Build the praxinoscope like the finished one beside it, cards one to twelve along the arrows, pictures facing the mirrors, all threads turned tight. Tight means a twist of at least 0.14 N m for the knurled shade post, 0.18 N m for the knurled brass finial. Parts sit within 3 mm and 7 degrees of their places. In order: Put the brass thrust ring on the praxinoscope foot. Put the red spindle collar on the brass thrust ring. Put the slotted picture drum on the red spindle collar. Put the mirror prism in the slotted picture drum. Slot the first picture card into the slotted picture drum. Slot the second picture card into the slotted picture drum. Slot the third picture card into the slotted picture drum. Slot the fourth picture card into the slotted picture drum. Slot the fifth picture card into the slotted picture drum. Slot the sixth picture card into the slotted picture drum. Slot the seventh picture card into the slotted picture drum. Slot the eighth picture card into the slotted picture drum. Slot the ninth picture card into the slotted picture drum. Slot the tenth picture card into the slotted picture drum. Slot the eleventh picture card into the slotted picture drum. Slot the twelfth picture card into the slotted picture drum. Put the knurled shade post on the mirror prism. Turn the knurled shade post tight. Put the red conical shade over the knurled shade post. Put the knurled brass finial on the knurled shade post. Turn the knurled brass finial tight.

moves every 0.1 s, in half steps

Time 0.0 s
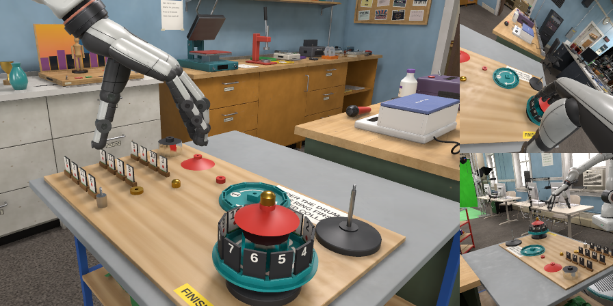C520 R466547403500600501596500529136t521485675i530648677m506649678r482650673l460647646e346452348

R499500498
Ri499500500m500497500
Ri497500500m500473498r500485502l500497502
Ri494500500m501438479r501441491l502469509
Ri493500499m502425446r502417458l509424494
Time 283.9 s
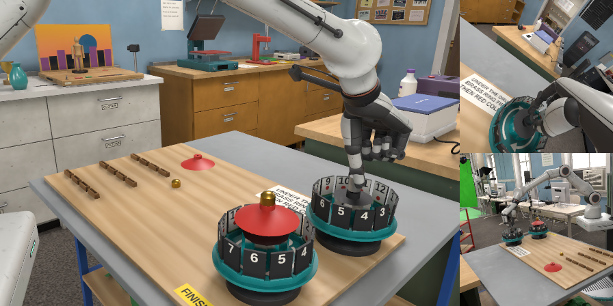C520 R567574427498600500575501567000t507553676i536580678m510563599r486559588l469558579e454477371

Rt511504498i494494496
Rt512505498i493493497
Rt512506497i493492496
Rt512508497i494491496
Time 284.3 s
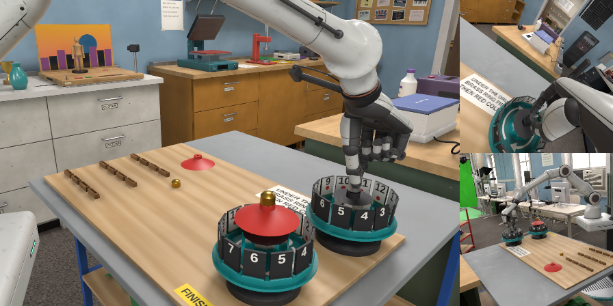C520 R568574427498600500574501567005t514548676i528585678m510563599r486559588l469558579e454477371

Rt511509497i495490496
Rt509510497i497490497
Rt505498500i498502500
Rt504495500i500505500
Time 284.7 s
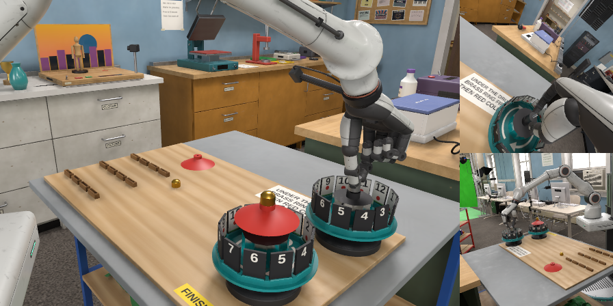C520 R568574426498600500574501567008t519546676i522587678m510563599r486559588l469558579e454477371

Rt503494500
Rt496497500i505503500
Rt488501500i510499500
Rt484507500i514494500
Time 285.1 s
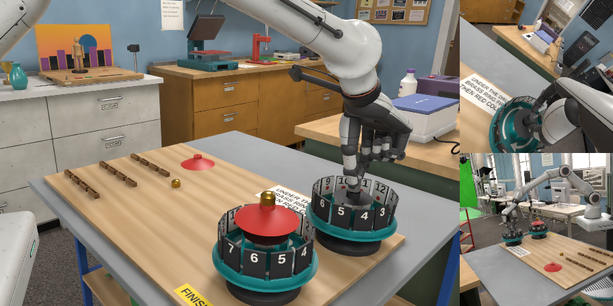C520 R567574427498600500575501567012t512543676i531589677m510563599r486559588l469558579e454477371

Rt486509500i512492500
Rt495509500i506492500
Rt503510499i498491498
Rt509511499i494489497
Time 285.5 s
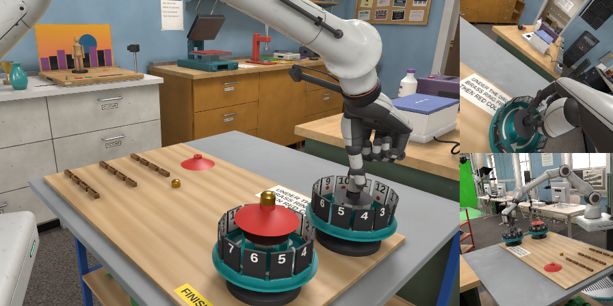C520 R567574427498600500575501567000t505554676i538580677m510563599r486559588l469558579e454477371

Rt510506500
Ri496492498
Rt509505499i495493497
Rt510505499i494493497
Rt512504498i493493496
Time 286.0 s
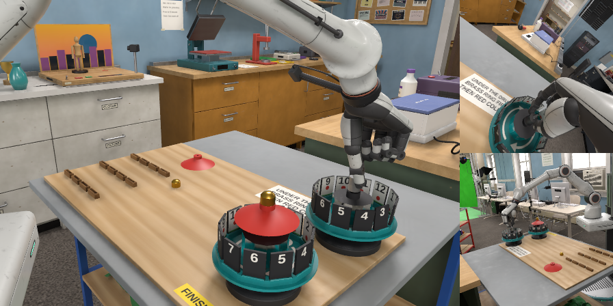C520 R567574427498600500574501567000t506553676i534582678m510563599r486559588l469558579e454477371

Rt514504498i494493497
Rt515506498i494493497
Rt513508498i494492497
R500498496t513509498i495491497
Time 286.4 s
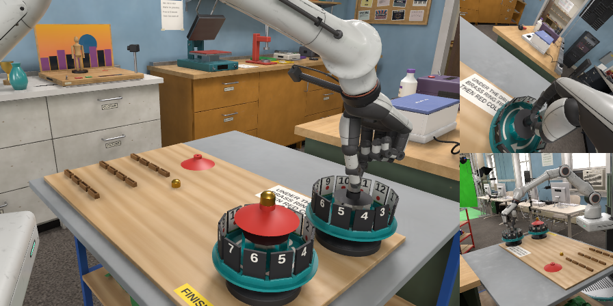C520 R567574427498600500574501567004t513548676i526585678m510563599r486559588l469558579e454477371

Rt509509498
Rt507504498i499495498
Rt504496499i500503499
Rt504493500i500506500
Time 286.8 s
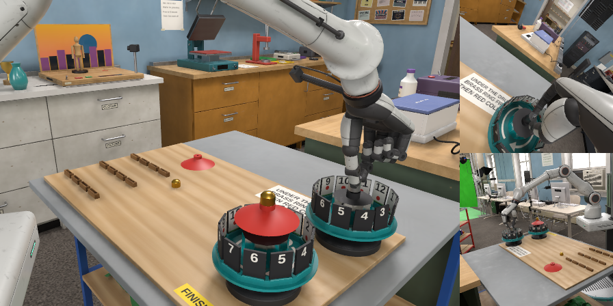C520 R568574426498600500574501567006t519547675i522586677m510563599r486559588l469558579e454477370

hold
hold
hold
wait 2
Rt500500501m499500503r500500502l500499502
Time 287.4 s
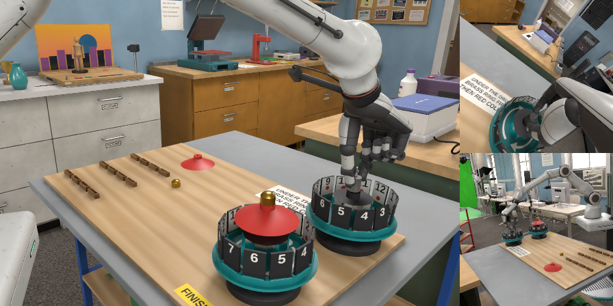C520 R567574427498600500575501567014t521541676i522591678m510563599r486559588l469558579e454477371

Ri499500501r500498505l501498504
Rt500499500i499501500m499500503r500500503l500499503
R497500499499500498500t500499500i499501500m500500503r500500502l500500502
R496502500498500496500m500500503r500499502l500499502
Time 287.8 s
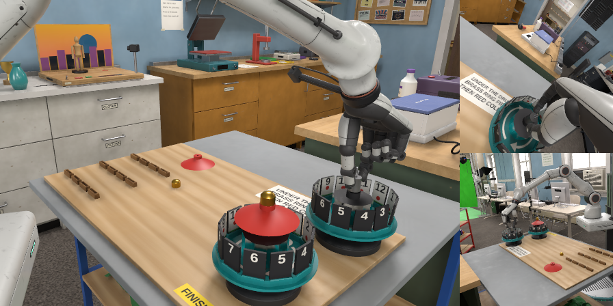C520 R567575427499600500575501567016t521541676i522593678m509563603r486558592l469557583e454477371

R496502500l501499501
Rm500499502l501499501
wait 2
Rt500504500i500496500
Rt500505500i500495500
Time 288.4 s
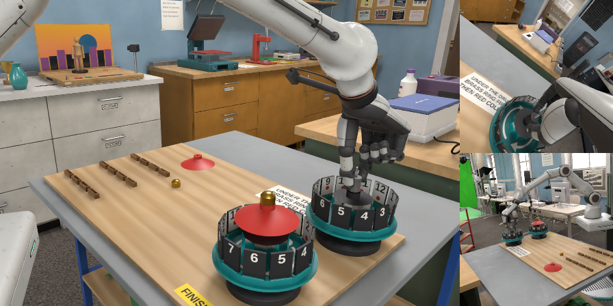C520 R567575427500600499575501567015t521541677i521592678m509561605r486557594l470555584e453476371

Rt500505500i500495500
R499498498t500504500i500495500
Rt500501500i500498500
Rt501512496i502488496m500500498r500501497l500500498
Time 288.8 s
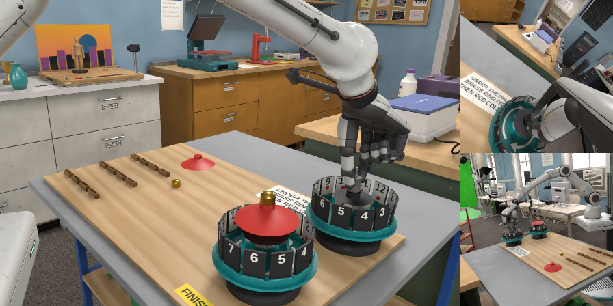C520 R567575427500600499575501567009t521545677i522588679m509561605r486557594l470555584e453476371

Rt502523492i504478492m500499495r500500496l501500496
Rt503529489i505472489r500500496l501501496
R497496499500504500500t503528490m500500495r500500496l501501496
R497496499500512500500i505472489m500500495r500500496l501501496
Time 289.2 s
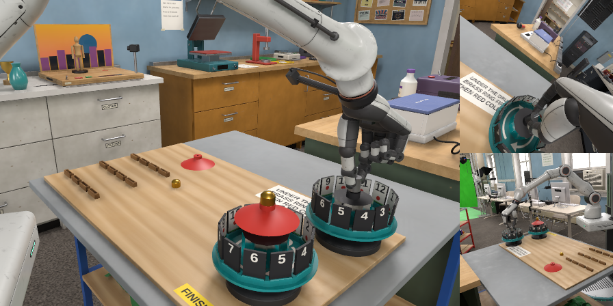C520 R567575427499600499576501565005t522547676i522586678m509561599r486557588l470556579e453476371

R497496499500518500500r500501496
R497496499500522500500t503528490m500500496r500501496l500501497
R498496501499522498500m500500496r500501496l500501497
R498496501499522498500
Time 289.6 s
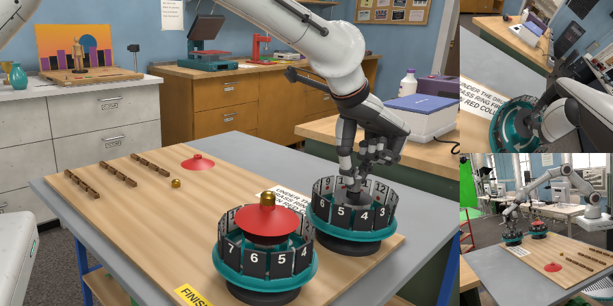C520 R567575427500600500586501551005t519547676i524586678m509561594r486558583l470558575e451475372

R497496499500522500500m500501496r499501497l500501497
R499496498500522500500
R499496498499522498500t508528490m500501497r499502498l500501498
R499496498497524499500m500502498r500502498l500501499
